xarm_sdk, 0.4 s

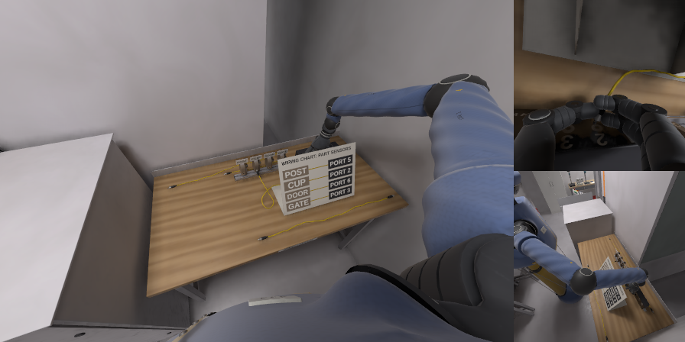R 802 -554 57, -8 25 -97, -14 96 26, 0, tips 0 -12 159, 15 1 157, -15 13 162. Base. Head -15 48. Camera 134 -30 850, 64 -17 -75, -26 -97 0
arm.set_servo_cartesian([801.9, -554.3, 57.4, 165.2, -2.5, -170.8])
arm.set_gripper_position(0)
arm.move_thumb(0.0, -11.6, 159.2)
arm.move_index(15.2, 0.8, 156.6)
arm.move_middle(-15.2, 13.1, 161.5)
base.move(0.0, 0.0, 0.0)
head.move(-15.0, 48.1)

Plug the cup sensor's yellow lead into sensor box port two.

arm.set_servo_cartesian([807.0, -553.9, 57.6, 165.2, -2.6, -170.8])
arm.move_thumb(0.0, 2.3, 149.2)
arm.move_index(15.2, -2.6, 154.5)
arm.move_middle(-15.2, -2.9, 153.6)
base.move(0.2, 0.0, 0.0)
